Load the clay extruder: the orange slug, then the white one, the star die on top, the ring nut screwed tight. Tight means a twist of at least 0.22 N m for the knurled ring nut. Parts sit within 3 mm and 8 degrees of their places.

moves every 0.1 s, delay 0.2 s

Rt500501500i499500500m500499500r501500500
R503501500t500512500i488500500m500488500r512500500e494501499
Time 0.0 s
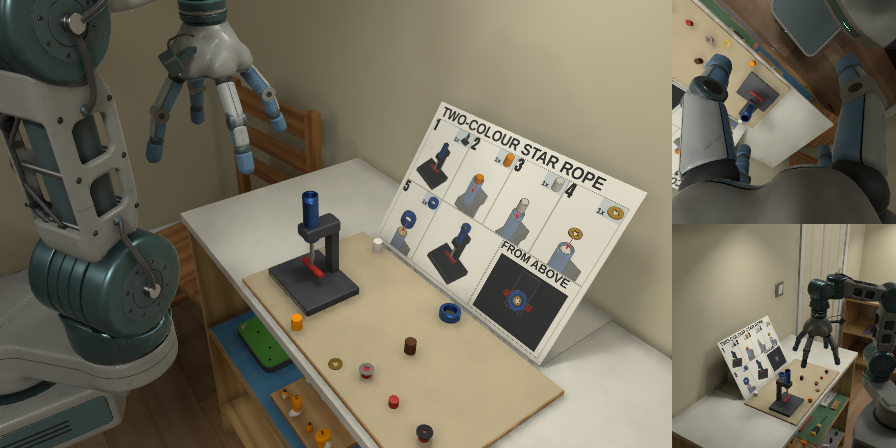C533 R459583429500600500447500585161t500407658i593500658m500593658r407500658e439527363

R504506499e481506500
R503510499500501500500t500511499i489500499m500489499r511500499e472510503
R502512498t500510499i490500499m500490499r510500499e469512507
R505516495500501499500t500511500i489500500m500489500r511500500e474511506
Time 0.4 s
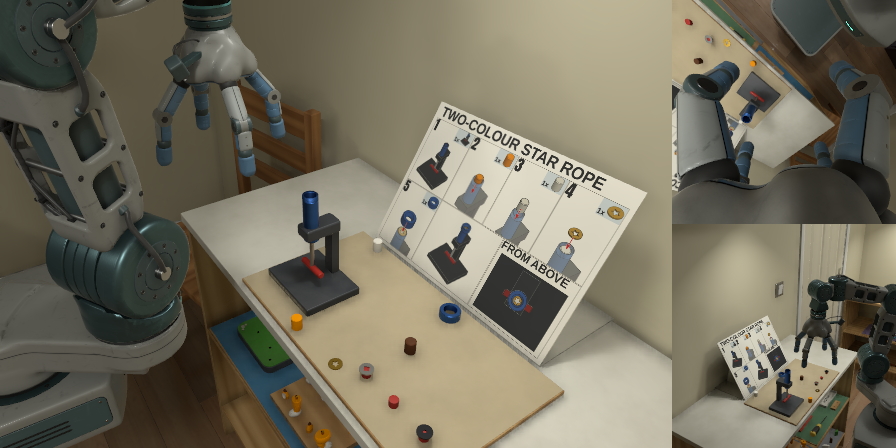C533 R460585429500600501447499585146t500418658i583500658m500583658r417500658e436527363

R509523492500502499500t500513500i488500500m500488500r512500500e484507502
R513530491499503499500t500513500i488500500m500488500r512500500
R516539490499504499500t500512500i488500500m500488500r512500500
R518545491500505499500t500512500i488500500m500488500r512500500
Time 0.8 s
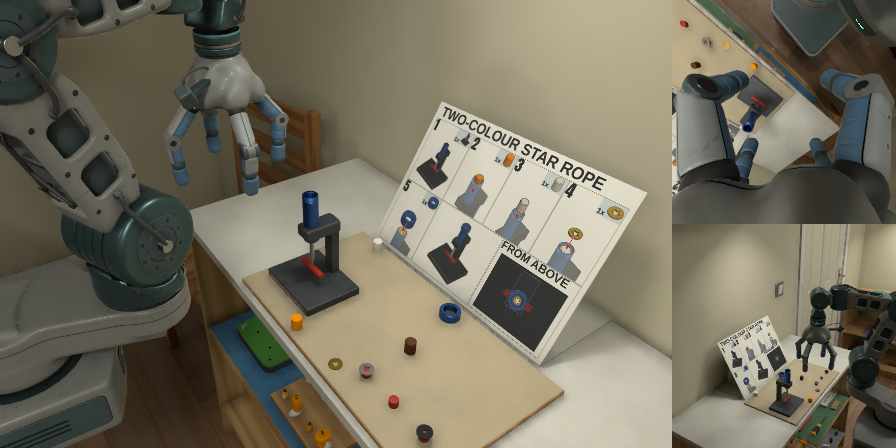C533 R463594427500600501449499586120t500432657i570500658m500570658r430500658e426531364

R518546491500505499500t500512500i488500500m500488500r512500500
R518546491500505499500t500512500i488500500m500488500r512500500
R518546490500505499500t500512500i488500500m500488500r512500500
R518547490500505499500t500512500i488500500m500488500r512500500
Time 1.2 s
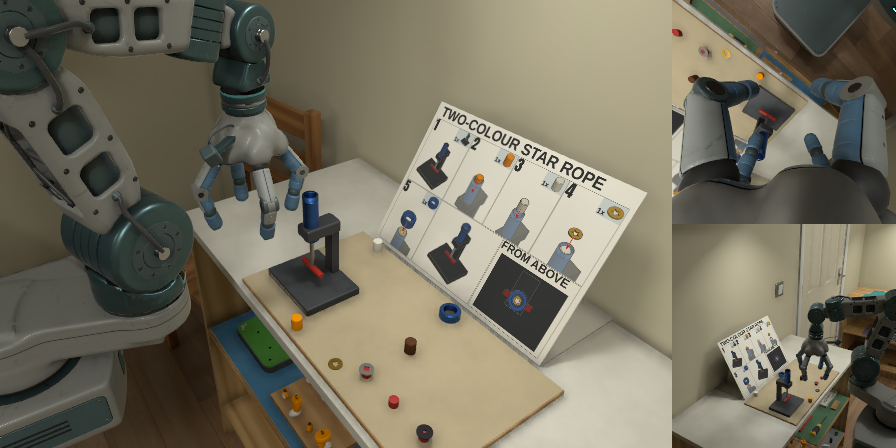C533 R470612423500600500455500589091t500447657i557500658m500557658r443500658e428529367

R518547489501505499500t500512500i488500500m500488500r512500500e526494516
R518547490501505499500t500512500i488500500m500488500r512500500e535496515
R519545489501504499500t500510500i487500500m500487500r513500500e539501515
R516539491500503499500t500505500i489500500m500489500r511500500e534505513
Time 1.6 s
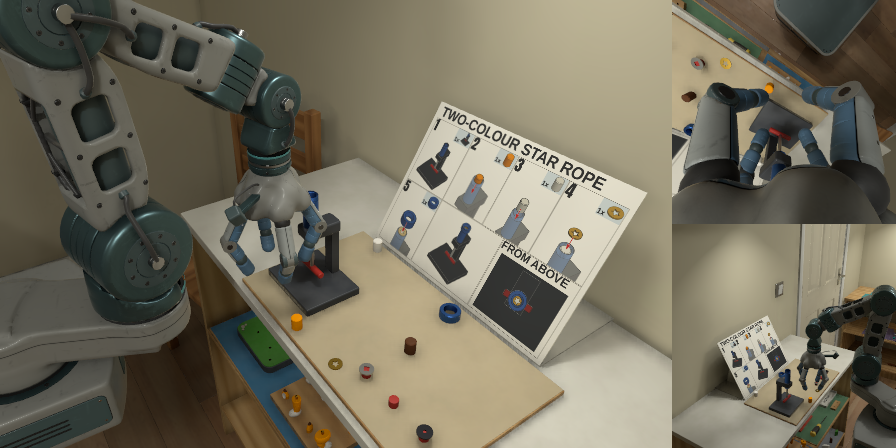C533 R478632419500600500462500592062t500462657i543500658m500543658r457500658e436527374

R511527493500502499500t500503500i494500500m500494500r506500500e524506508
R506516495501502500500t500502499i497500499m500497499r503500499e514504503
Rt500507498i491500497m500491497r509500497e506502500
R501502500t500502500i496500499m500496499r504500499
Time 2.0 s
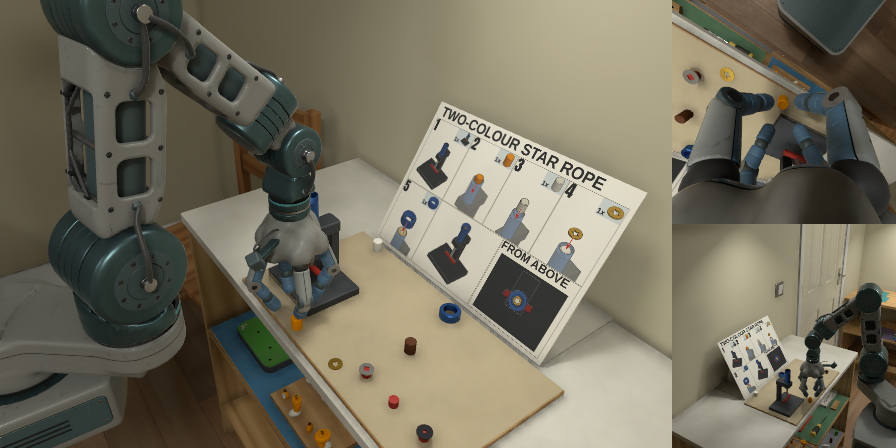C533 R484646415500600499465501594043t500469657i531500658m500531658r469500658e450528380

R500500500500500499500t500504498i492500497m500492497r508500497
R500500500t500497501i503500501m500503501r497500501
hold
hold
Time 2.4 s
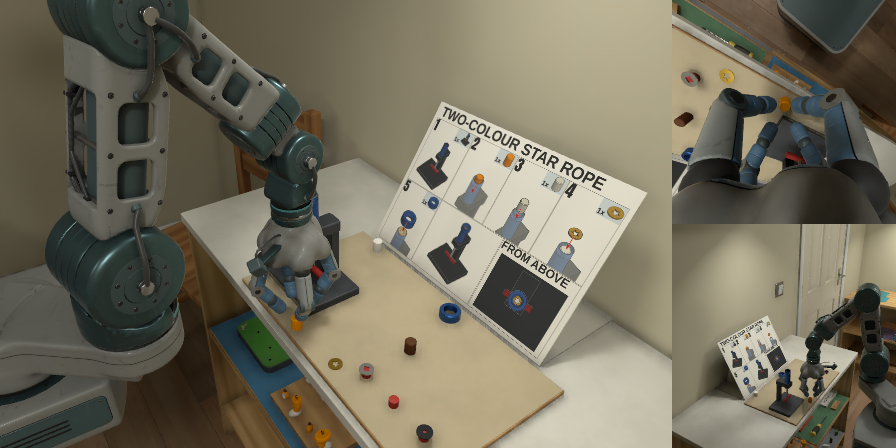C533 R484647415500600500466500594032t500474656i525500655m500525655r475500655e451528380

hold
R499506501t500504501i497500501m500497501r503500501
R498512502
R499517502t500504500i496500500m500496500r504500500e512507508
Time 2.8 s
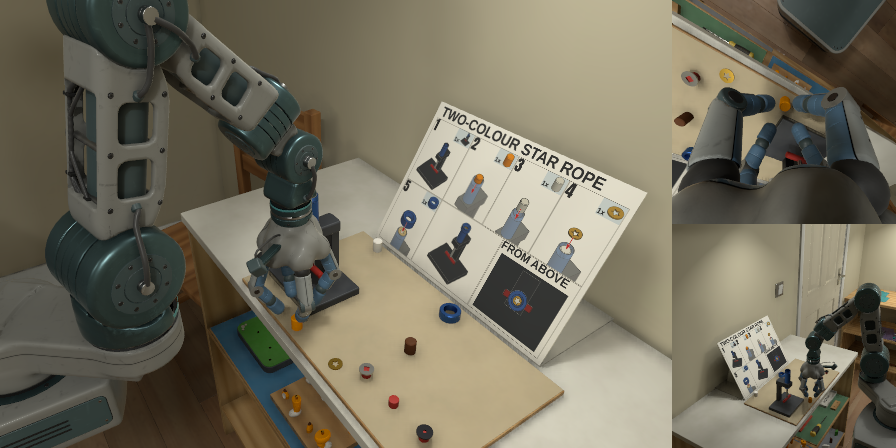C533 R484647415501600500466500594039t500471657i529500657m500529657r471500657e451528380

R500519501t500504499i496500499m500496499r504500499e513508507
R500515499t500501500i499500500m500498500r501500500e509507505
R500509500m500499500r501500500e505504502
Rt500499500
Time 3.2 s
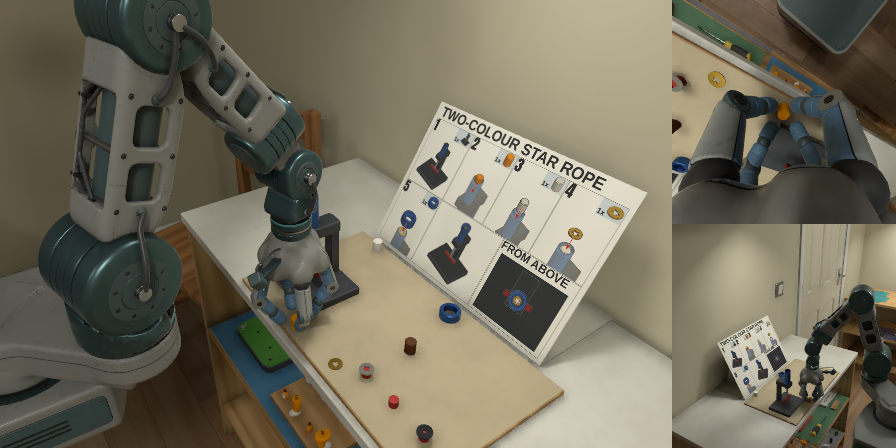C533 R484655416500600500466500594030t500476657i525500657m500525657r475500657e456531384

hold
hold
hold
Rt500505500i495500500m500496500r504500500
hold
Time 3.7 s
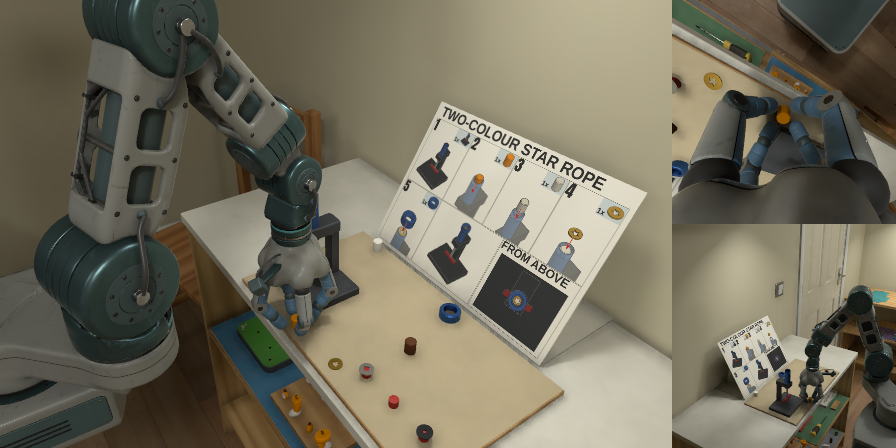C533 R484656416500600500466500594030t500476657i525500657m500524657r476500657e457532384

Rt500505500i495500500m500496500r504500500
Rt500505500i495500500m500495500r505500500
Rt500505500i495500500
Rt500505500i495500500m500495500r505500500
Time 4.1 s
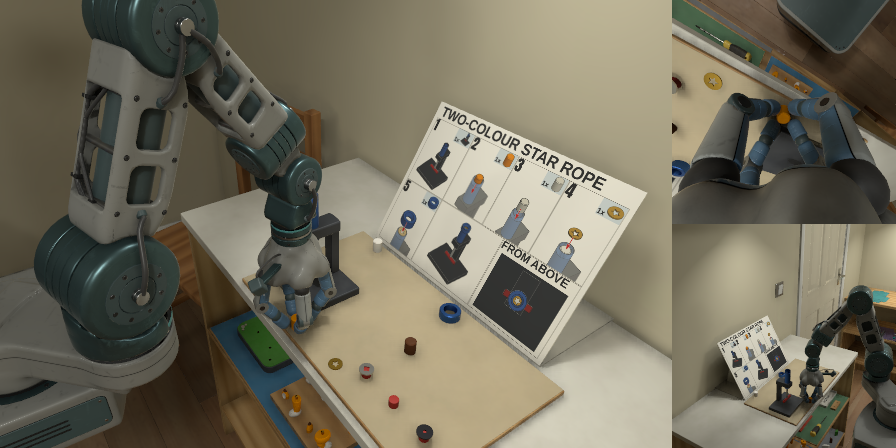C533 R484656416500600500466500594021t500481657i520500657m500520657r479500657e457532384

Rt500500499i497500500m500501500r505500500
Rt500502499i497500499m500497499r502500499
Rt500506497i492500496m500492496r506500496
Rt500508496i488500493m500488494r510500494
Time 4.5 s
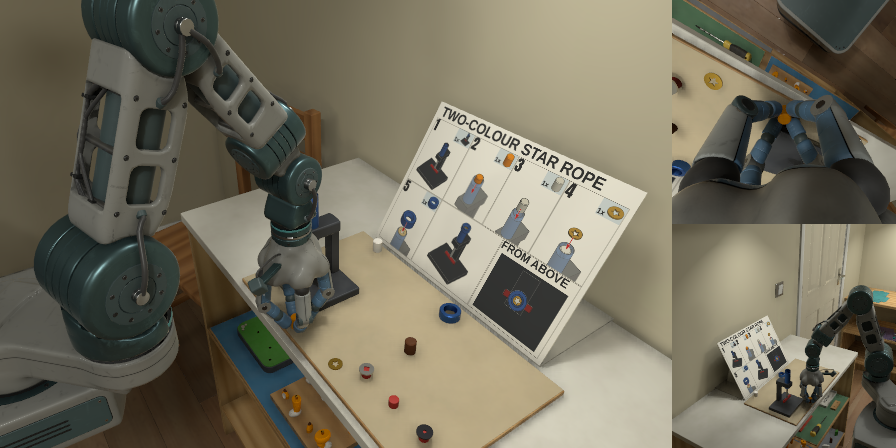C533 R484656416501600500466500594017t500483658i518500658m500519658r483500658e457532384

Ri489500494
Rt500507497
hold
hold
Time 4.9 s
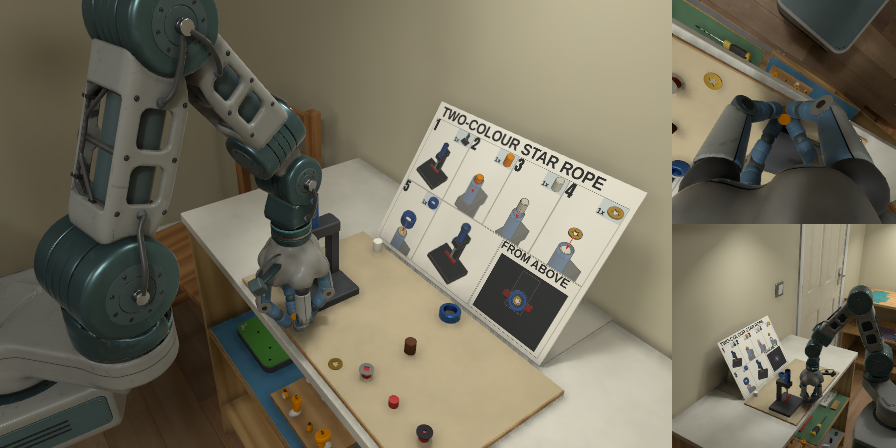C533 R484656416500600500466500594014t500484657i516500657m500517657r484500657e457532384

R500490500i489500495m500489495r510500495
R499478500t500508496i488500494
R499464501r511500495
R499455503
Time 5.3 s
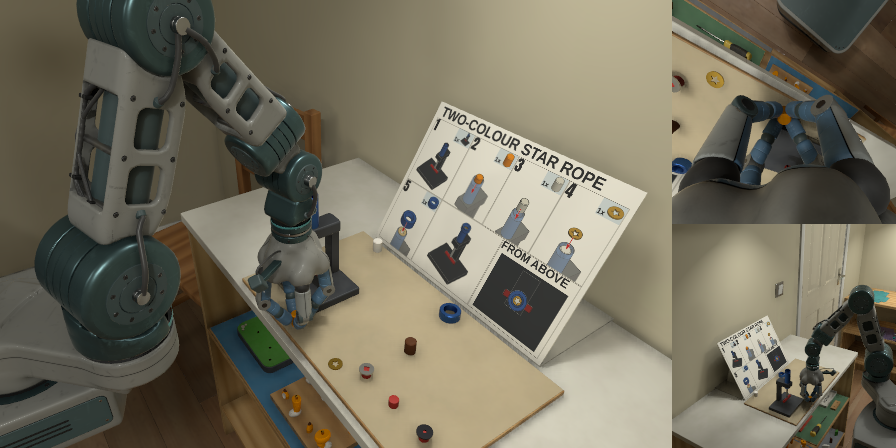C533 R484653416501600500466500594014t500484657i516500657m500517657r484500657e456531383

R501450509
R503450514
R505450519
R505451522
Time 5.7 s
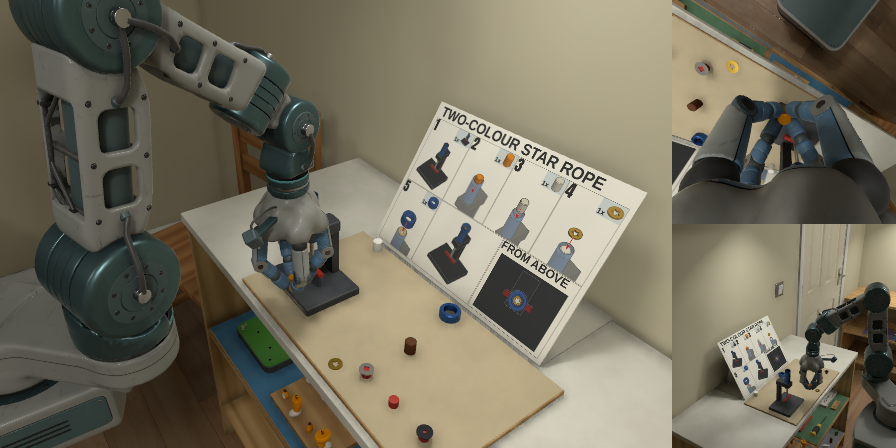C533 R484634418501600501466500594014t500485657i516500657m500517657r484500657e447527373

R505451526
R505452530
R507462535
R508475538
